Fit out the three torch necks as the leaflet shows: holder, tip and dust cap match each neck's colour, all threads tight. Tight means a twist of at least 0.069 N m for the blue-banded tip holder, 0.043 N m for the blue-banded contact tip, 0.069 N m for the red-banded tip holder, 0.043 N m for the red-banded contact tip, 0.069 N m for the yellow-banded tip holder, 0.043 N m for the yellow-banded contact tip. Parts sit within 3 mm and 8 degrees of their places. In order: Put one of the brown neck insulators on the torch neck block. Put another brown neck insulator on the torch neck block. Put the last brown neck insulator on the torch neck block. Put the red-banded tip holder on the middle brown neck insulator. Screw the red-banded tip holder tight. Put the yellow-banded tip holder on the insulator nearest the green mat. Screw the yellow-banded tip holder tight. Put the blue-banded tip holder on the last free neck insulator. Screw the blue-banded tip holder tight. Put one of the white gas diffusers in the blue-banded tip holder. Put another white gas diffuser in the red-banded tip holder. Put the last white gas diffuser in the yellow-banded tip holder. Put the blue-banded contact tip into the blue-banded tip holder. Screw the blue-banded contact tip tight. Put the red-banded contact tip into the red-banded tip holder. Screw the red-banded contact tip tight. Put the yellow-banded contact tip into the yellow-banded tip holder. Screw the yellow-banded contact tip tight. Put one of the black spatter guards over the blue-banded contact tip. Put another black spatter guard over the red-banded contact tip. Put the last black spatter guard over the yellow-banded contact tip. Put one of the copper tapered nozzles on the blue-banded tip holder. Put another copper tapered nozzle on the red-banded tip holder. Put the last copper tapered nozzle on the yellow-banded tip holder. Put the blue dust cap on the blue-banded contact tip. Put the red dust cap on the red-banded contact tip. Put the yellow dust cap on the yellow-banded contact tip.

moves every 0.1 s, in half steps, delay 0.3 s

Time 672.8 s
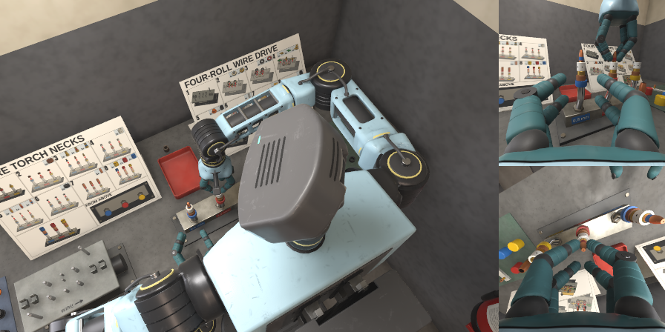C560 R476732367500600500401500487007t519490632i519514632m481510631r481493631e545669397 L458746334490478597599500511042t519529631i519470632m481471631r481529631e412705266

Rt500510496i500485494m500488494r500512494
Rt500515493i500478489m500481489r500520488
Rt500515492i500477488m500479488r500521487
Ri500477488
Rt500514493
hold
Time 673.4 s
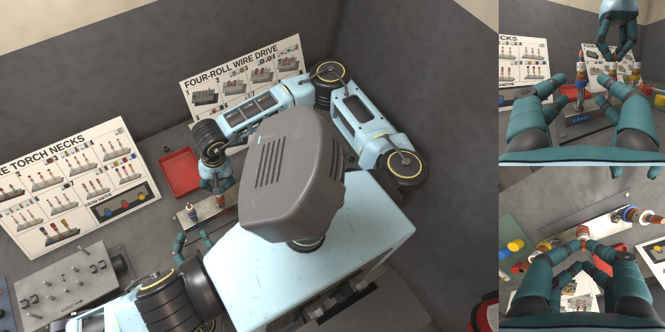C560 R476732367500600500401500487003t519492630i519512631m481506630r481496630e545669397 L458746334490478597599500511042t519529631i519470632m481471631r481529631e412705266

R504498498500502500500
R506498499500516500500
R508498499500530500500
R510498498500544500500
R512498497500550500500
R512498497500552500500
R512498497500552500500
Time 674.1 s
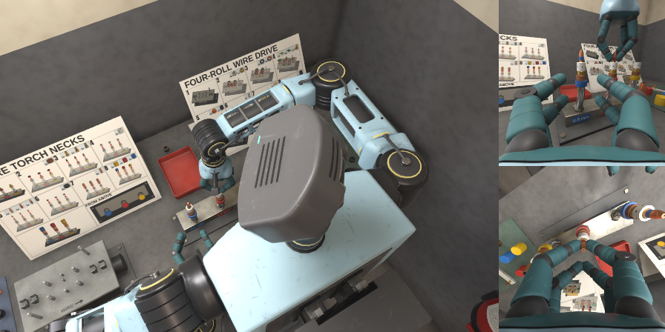C560 R476732367500600500400500500003t519492630i519512631m481506630r481496630e546669397 L458746334490478597599500511042t519529631i519470632m481471631r481529631e412705266

R511496495500552500500
R509496496500550500500
R508498494500550500500
R508498494500550500500
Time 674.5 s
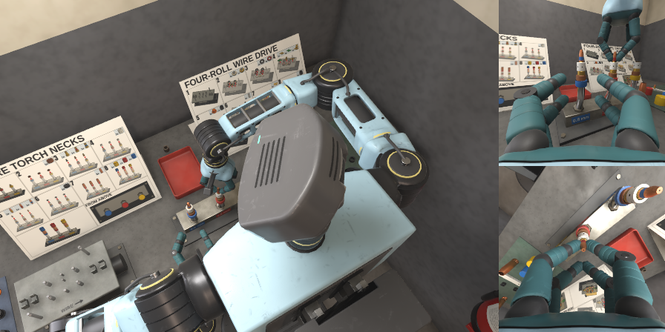C560 R478732366500600500405500532003t519492630i519512631m481506630r481496630e547669398 L458746334490478597599500511042t519529631i519470632m481471631r481529631e412705266

R508498494498552501500
R508498494499552503500
R508498492501552502500
R508498492500552500500
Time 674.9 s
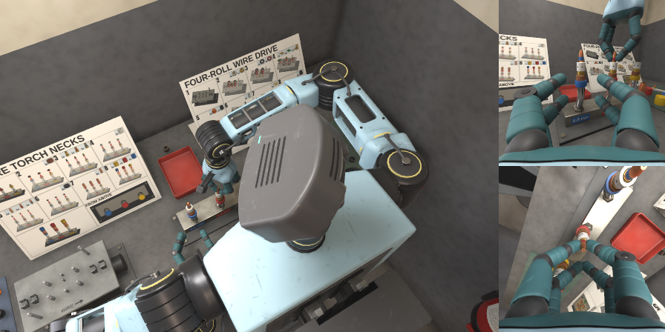C560 R479732366500600500416500555003t519492630i519512631m481506630r481496630e547670398 L458746334490478597599500511042t519529631i519470632m481471631r481529631e412705266

R508498492500550500500
R508498492498550501500
R507498490500550500500
R505498491500552500500
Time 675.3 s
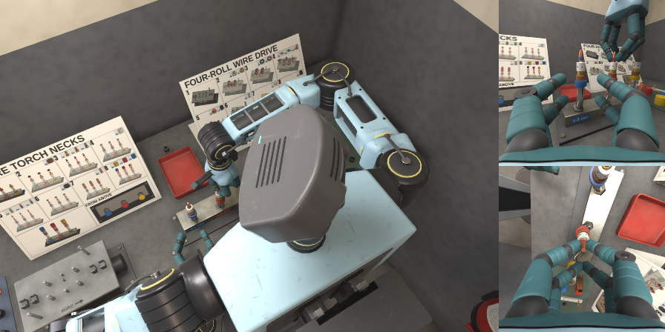C560 R480732364500600500435500576003t519492630i519512631m481506630r481496630e548670398 L458746334490478597599500511042t519529631i519470632m481471631r481529631e412705266

R505498491500552500500
R504498489500552500500
R502498490500552500500
R502498490500552500500
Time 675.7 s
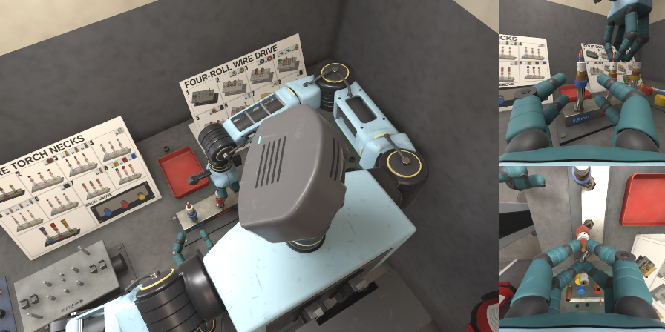C560 R480732363500600500463500593003t519492630i519512631m481506630r481496630e548671398 L458746334490478597599500511042t519529631i519470632m481471631r481529631e412705266

R502498490499550503500
R500498491499550503500
R500498491501550502500
R499496492500552500500
